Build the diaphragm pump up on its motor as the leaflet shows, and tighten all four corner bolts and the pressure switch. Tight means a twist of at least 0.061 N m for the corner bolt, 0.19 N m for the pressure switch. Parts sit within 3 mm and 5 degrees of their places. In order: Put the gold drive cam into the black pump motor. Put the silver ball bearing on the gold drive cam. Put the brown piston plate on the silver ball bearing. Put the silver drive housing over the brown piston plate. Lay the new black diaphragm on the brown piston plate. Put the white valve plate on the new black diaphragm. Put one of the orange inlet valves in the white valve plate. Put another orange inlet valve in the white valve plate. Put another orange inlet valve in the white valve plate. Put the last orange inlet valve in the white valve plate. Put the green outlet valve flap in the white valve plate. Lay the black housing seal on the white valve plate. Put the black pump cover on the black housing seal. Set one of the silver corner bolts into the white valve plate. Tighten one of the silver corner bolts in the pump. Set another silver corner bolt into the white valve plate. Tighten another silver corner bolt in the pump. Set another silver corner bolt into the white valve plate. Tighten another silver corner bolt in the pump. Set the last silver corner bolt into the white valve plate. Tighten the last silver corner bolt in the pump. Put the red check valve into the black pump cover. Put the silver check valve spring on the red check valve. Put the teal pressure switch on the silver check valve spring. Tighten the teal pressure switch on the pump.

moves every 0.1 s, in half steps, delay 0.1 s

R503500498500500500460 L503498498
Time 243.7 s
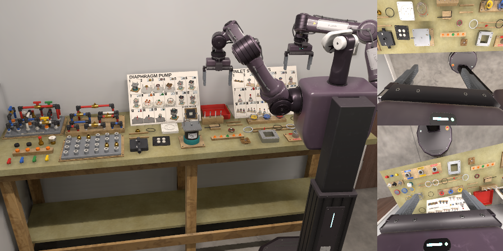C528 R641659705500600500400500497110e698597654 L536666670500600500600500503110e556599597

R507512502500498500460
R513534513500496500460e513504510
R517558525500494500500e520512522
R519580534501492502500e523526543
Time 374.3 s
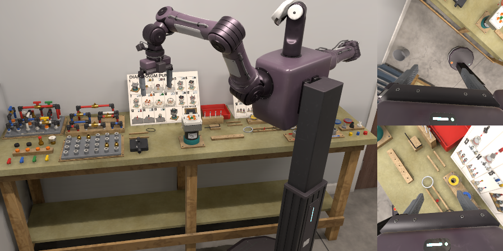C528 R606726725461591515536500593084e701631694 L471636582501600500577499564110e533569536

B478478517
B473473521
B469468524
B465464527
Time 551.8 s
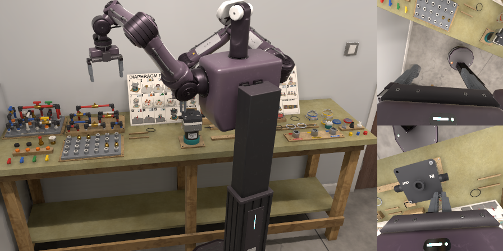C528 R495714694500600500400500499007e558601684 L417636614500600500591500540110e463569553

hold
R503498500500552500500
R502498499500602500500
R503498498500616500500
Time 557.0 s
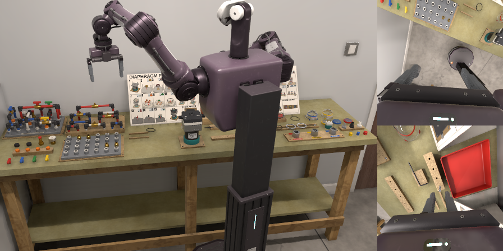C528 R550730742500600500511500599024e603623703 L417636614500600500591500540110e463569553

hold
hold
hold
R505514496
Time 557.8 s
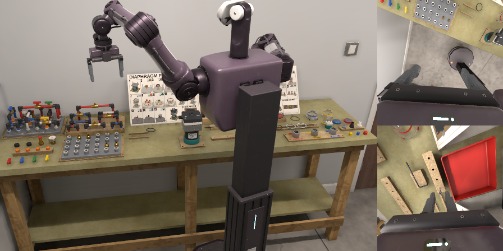C528 R550736741500600500511500599024e601627703 L417636614500600500591500540110e463569553

R504514499
hold
R502500499501502502476
hold
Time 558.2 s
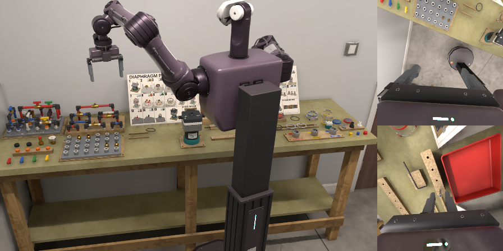C528 R550738741500600500511500599024e601628703 L417636614500600500591500540110e463569553

hold
hold
hold
hold
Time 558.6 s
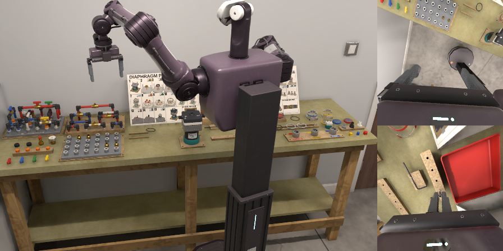C528 R550738741500600500511500599007e601629703 L417636614500600500591500540110e463569553

R503494498
R502474499
R502450499
R501424494500498500500
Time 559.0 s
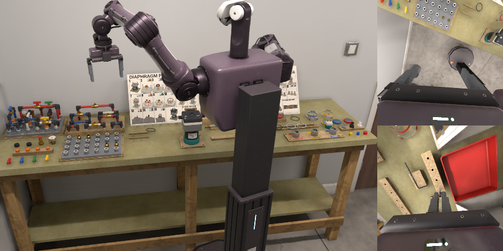C528 R550733741500600501511499599007e603625703 L417636614500600500591500540110e463569553

R499406488498494501500
R491404472497484500500
R483414452499476498500
R475422436502468499500
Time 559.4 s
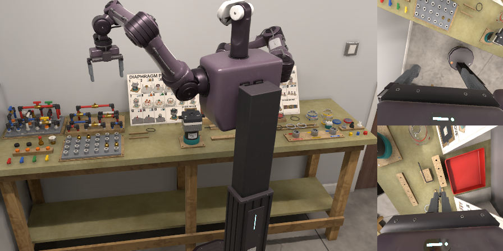C528 R547713736499600500500500600007e608614701 L417636614500600500591500540110e463569553

R473428427500462500500
R472428428499460498500
R471428431499460498500e489452486
R467428426498458501500
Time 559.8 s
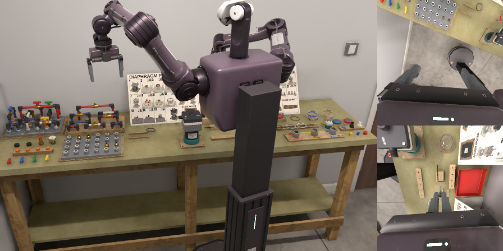C528 R540697720500600501471499596007e608604698 L417636614500600500591500540110e463569553

R464432422498456501500e477448480
R458448418499452498500e463446478
R455464413499450498500e457458481
R455480408500448500500
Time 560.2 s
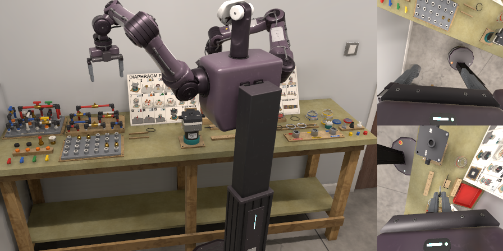C528 R531685702500600500438500579007e602593694 L417636614500600500591500540110e463569553

R457492407498446501500
R459498405498446501500
R461506408500450500500
R472524428500460500500
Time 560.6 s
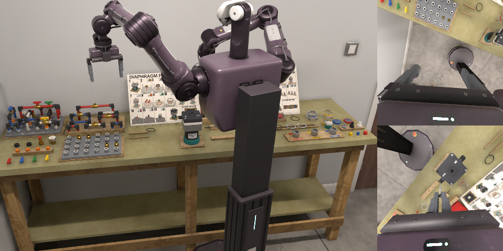C528 R521685682500600501412500548007e591590691 L417636614500600500591500540110e463569554

R481542454498474501500
R491548479498488501500
R501542494e483530514
R503522500
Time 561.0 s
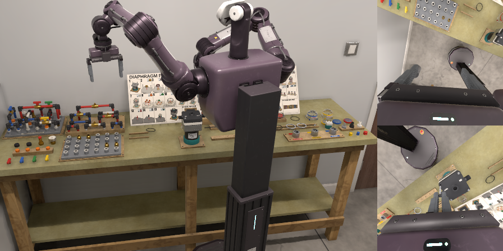C528 R517694676500600500407500537007e584595693 L417636614500600500591500540110e463569554

hold
hold
hold
R503500498
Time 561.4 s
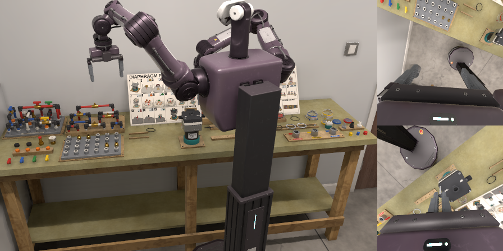C528 R518695676500600500407500537007e584596693 L417636614500600500591500540110e463569553

R503504500
R504508502
R504510502
R502510499
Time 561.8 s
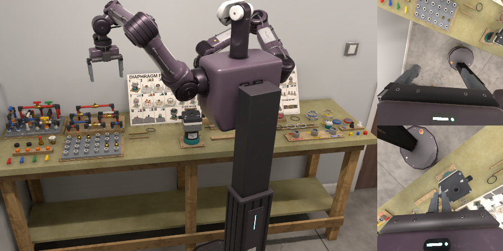C528 R518697676500600500407500537007e584597694 L417636614500600500591500540110e463569553

R502510499
R503510498
R503510498
R503510500
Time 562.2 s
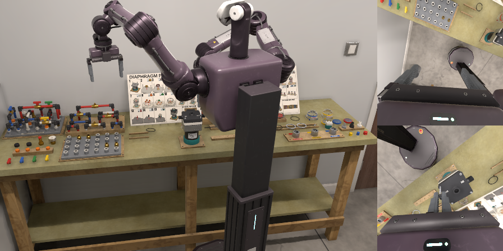C528 R517699676500600500407500537007e583598694 L417636614500600500591500540110e463569553

R503510500
R503512500
R503510500
R502510499
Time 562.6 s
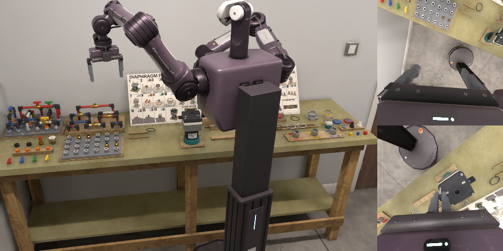C528 R517702677500600500407500537007e582599695 L417636614500600500591500540110e463569553

R503510498
R503510498
R502510499
R503510500
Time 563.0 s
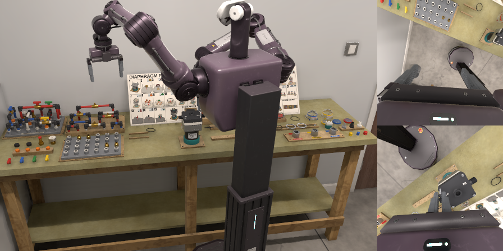C528 R517705676500600500407500537007e581601695 L417636614500600500591500540110e463569553

R504510499
R503510498
R503510498
R504508499
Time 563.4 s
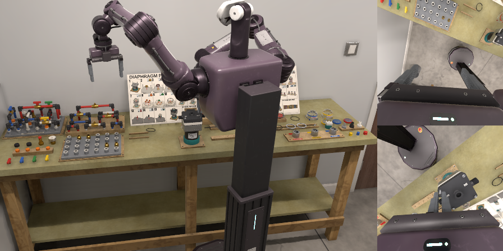C528 R517707676500600500407500537007e580602695 L417636614500600500591500540110e463569553

R504508499
R503510500
R502510499
R503510498
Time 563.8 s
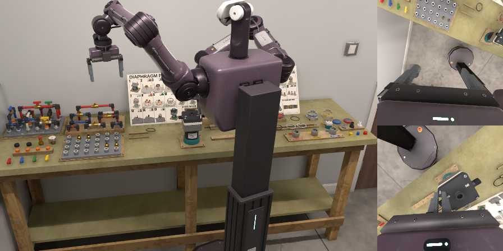C528 R517709676500600500407500537007e580604696 L417636614500600500591500540110e463569553

R503510498
R503510498
R503510500
R503510500
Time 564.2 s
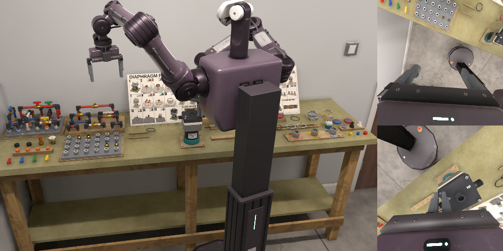C528 R517712676500600500407500537007e579605696 L417636614500600500591500540110e463569553

R504510499
R504510499
R503506498
R503498498
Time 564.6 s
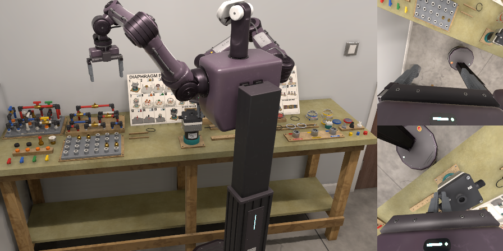C528 R517713677500600500407500537007e579606696 L417636614500600500591500540110e463569553

hold
hold
hold
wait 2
R503498498500508500500
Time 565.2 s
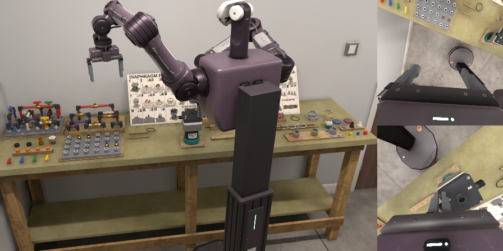C528 R517713677500600500407500537007e579606696 L417636614500600500591500540110e463569553

R503500498500548500500
R503500498500592500500
R503498498498614501500
R503498498498618501500
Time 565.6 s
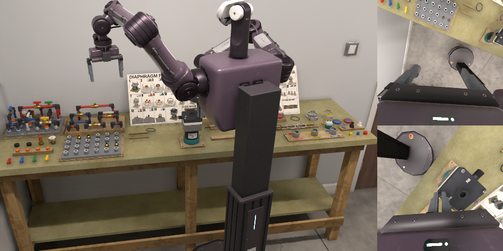C528 R517713677500600500434500576007e580611698 L417636614500600500591500540110e463569553

R503498498500618500500
R503498498500616500500e506524508
R503498498500616500500e502506503
R505496496500618500500e500498500
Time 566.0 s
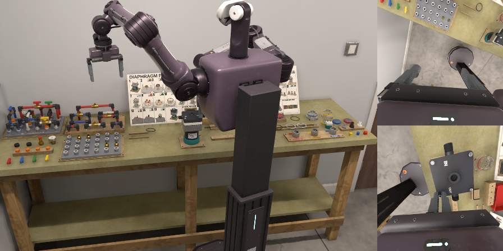C528 R517713677500600500518500598007e581616700 L417636614500600500591500540110e463569553

R503496495500618500500e496496498
R503496495498616501500e496500498
R503496495498616501500e500500500
R503496495498618501500e496502498
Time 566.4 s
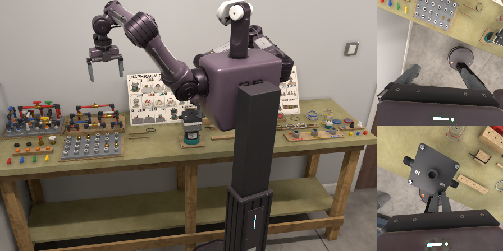C528 R517714677500600501588500547007e582615700 L417636614500600500591500540110e463569553

R503496495498616501500e497508500
R502496496498616501500e496498498
R501496494498618501500
R501496494498618501500e496498498
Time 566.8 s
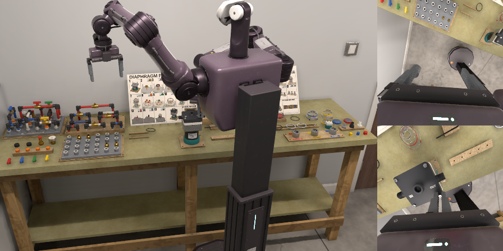C528 R517714677500600501592501460007e582616700 L417636614500600500591500540110e463569553

R501496494498616501500e496496498
R499496496498616501515e495494497
R499496496498618501508e500500500
R499496496498600501500e499494498
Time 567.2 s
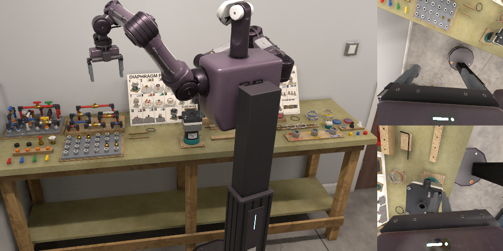C528 R518714677500600501525501403007e581616700 L417636614500600500591500540110e463569553

R499496496498516501500e495474494
R502498499500430500500
R503500500500392500500
R504500502501384502500
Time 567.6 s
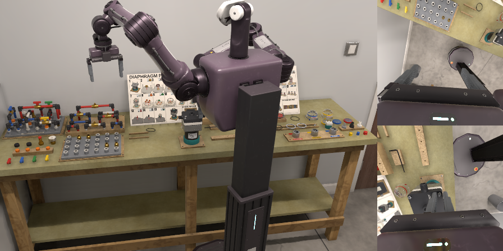C528 R517713676500600500532500405015e580610698 L417636614500600500591500541110e463569553

R506500501501384502500
R504498499500384500500
R503498498500384500500e485470484
R502498499500384500500
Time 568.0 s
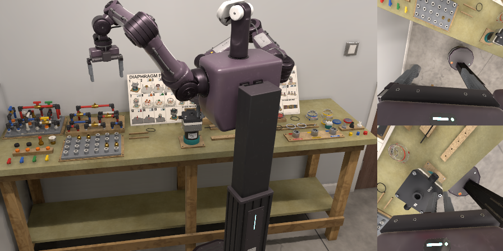C528 R517713677500600500594500465015e578604696 L417636614500600500591500540110e463569553

R503498498500384500500
R503498500500384500500e485470481
R503498500501384502500
R503498500501384502500
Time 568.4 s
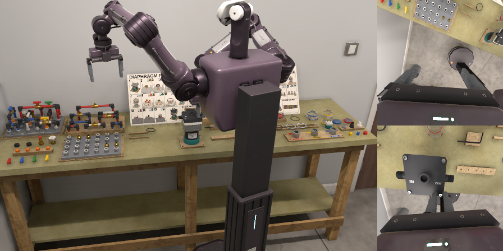C528 R517713677500600500586500551015e575597692 L417636614500600500591500540110e463569553

R503500498500384500500e481470476
R503500498500384500500
R503498498500386500500
R504498499500386500500
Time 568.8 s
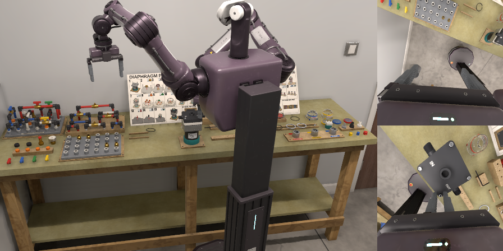C528 R517713676500600500514500599015e571591686 L417636614500600500591500540110e463569553

R503498500500384500500e491490489
R503498500500384500500e495496494
R502498499500384500500e497500500
R503498498501384502485e497500500
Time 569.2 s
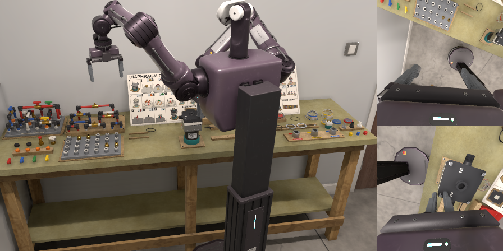C528 R517713676500600500432500574015e570589684 L417636614500600500591500540110e463569553

R502500499501384502500e500502503
R503500500500392500500
R503498500500434500500e495498494
R503498498500478500500
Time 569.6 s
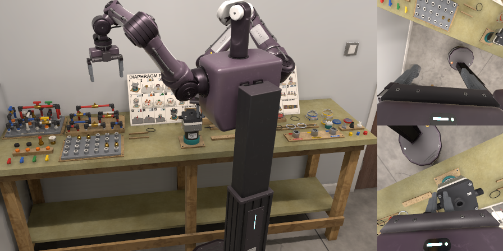C528 R518713677500600500400500501008e570588684 L417636614500600500591500540110e463569553

R502498499
R502498499500500500500
hold
hold
R502498499500550500500
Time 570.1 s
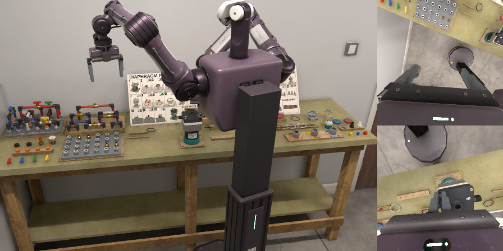C528 R518713677500600500400500497007e570589684 L417636614500600500591500540110e463569554

R502498499500600500500
R502498499498616501500
R502498499500618503500
R503498498501616502500
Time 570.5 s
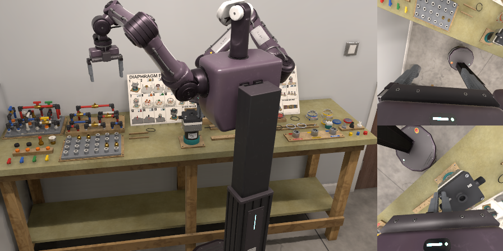C528 R517713677500600500422500563007e574595690 L417636614500600500591500540110e463569553

R504498499500616500500e510530520
R504498499498616501500
R506498498498618501500
R506498498500618500500e510530515
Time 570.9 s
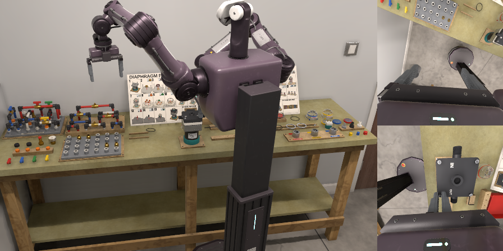C528 R517713677499600500501500600007e578602695 L416636614500600500591500540110e463569553

R505498496499616498500
R505498496499618498500
R505498496498618501500
R505498496498616501500e509528511
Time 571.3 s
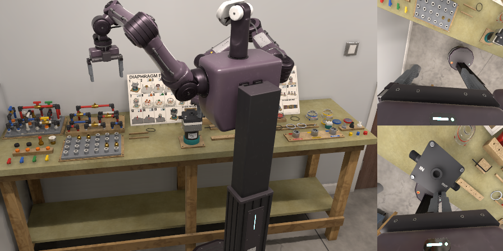C528 R517714677500600500579500561007e580609698 L417636614500600500591500540110e463569553

R505498496500616500500
R503498495500616500500
R503496495497616500500
R503496495497618500500e497504500
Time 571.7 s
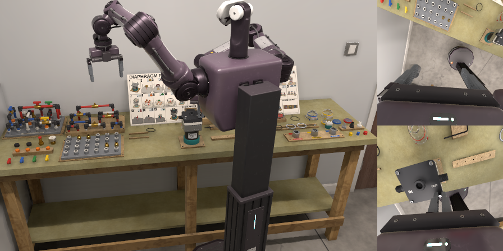C528 R517714677500600501597501477007e582616700 L417636614500600500591500540110e463569553

R503496495498618501500e495494497
R503496495500616500500e497502500
R502496496498616501515e496500498
R502496496498616501507
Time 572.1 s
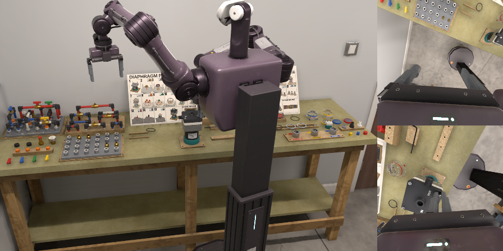C528 R518714677500600501542501409007e582615700 L417636614500600500591500540110e463569553

R502496496498602501500e496498498
R500496497498520501500
R502500499500434500500e490472490
R502500499500396500500
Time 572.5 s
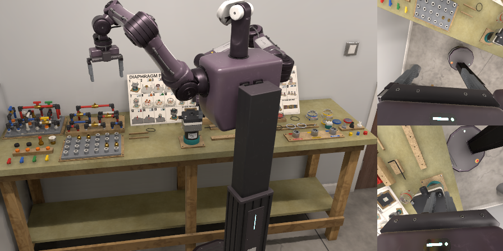C528 R517713677499600500505500400021e581612699 L417636614500600500591500540110e463569553

R503498500500390500500
R504498499500390500500
R503498498500388500500
R503500498500388500500
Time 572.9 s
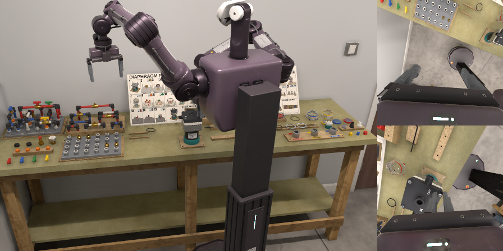C528 R517713677500600500578500437014e579607697 L417636614500600500591500540110e463569554

R503500498501388502500
R503500498501390502500
R503498500501390502500e482468481
R503498500500388500500
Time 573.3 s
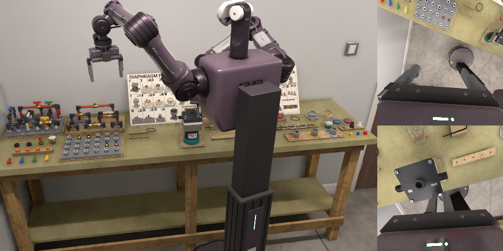C528 R517714676500600500599501517014e577601694 L417636614500600500591500540110e463569553

R502498499500388500500
R502500499501390502500
R504500499501390502500e483468475
R504498499500390500500
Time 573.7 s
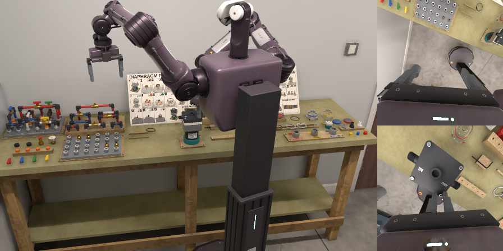C528 R517714676499600500552500586014e573594689 L417636614500600500591500540110e463569553

R502498499500390500500
R503498500500390500500
R504498499500390500500e489486486
R504498499501390502500e498498497
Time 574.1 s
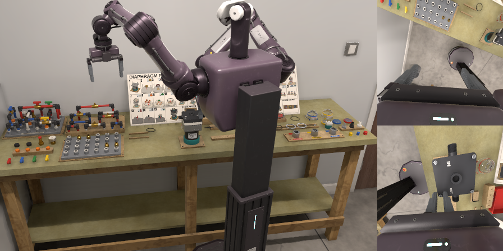C528 R517713677500600500470500595014e570589685 L417636614500600500591500540110e463569553

R503500500501388502500e500504503
R503500500500388500500e497502500
R502498499500390500486e498504501
R502498499500390500500
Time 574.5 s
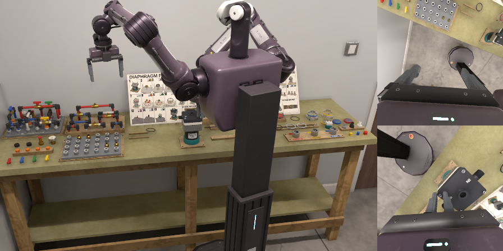C528 R517714677500600500408500540014e571590685 L417636614500600500591500540110e463569553

R502498499500396500500
R503498498500436500500
R503498498500478500500
R502500499
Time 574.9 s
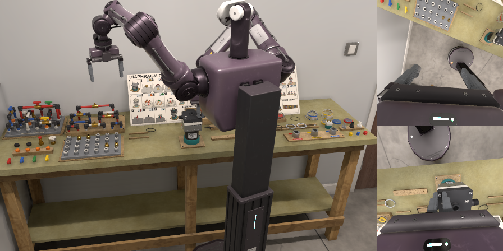C528 R518713677500600500402500481007e569587682 L417636614500600500591500540110e463569553

hold
hold
hold
R502500499501550502500
R502500499501600502500
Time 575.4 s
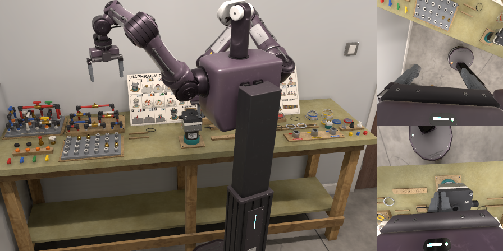C528 R518713677500600500401500486006e569588683 L417636614500600500591500540110e463569554

R502500499498618501500
R503500498498618501500
R504500499500616500500
R504500499500616500500e513530523
